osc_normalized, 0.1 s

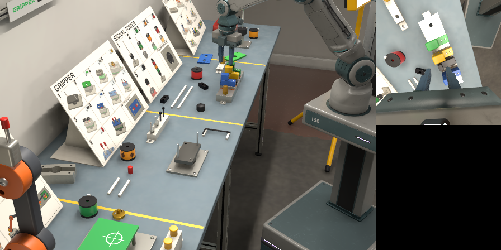R 252 -465 125, 0 0 -100, -19 98 0, 34. Base. Camera 1655 760 899, -60 -62 -50, -72 70 0

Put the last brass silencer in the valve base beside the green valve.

[-0.105, -0.101, -0.018, 0.002, 0.002, 0.301, 0.34, 0.000, 0.000, 0.000]
